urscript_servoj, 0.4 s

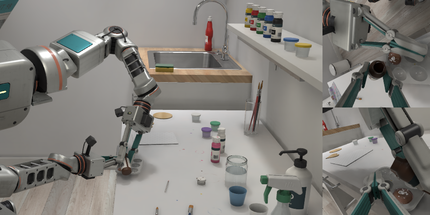R joints 86 -17 -110 84 -21 -25 -73, 368 421 27, 6 98 -18, 100 -7 0, 0. L joints 53 108 -54 129 145 -51 16, 429 374 59, 21 -61 -76, 6 79 -62, 31. Torso joints 150. Camera 1425 -569 672, -63 71 -30, 74 67 2
servoj([1.4987, -0.3025, -1.9155, 1.4725, -0.3605, -0.4374, -1.2826]) # right
rq_move(255) # right
servoj([0.9328, 1.8820, -0.9401, 2.2509, 2.5331, -0.8902, 0.2741]) # left
rq_move(199) # left
set_torso([0.150])

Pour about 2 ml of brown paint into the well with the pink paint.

servoj([1.5045, -0.3050, -1.9212, 1.4700, -0.3514, -0.4374, -1.2832]) # right
rq_move(254) # right
servoj([0.9008, 1.9000, -0.9066, 2.2574, 2.5295, -0.8834, 0.3920]) # left
rq_move(255) # left
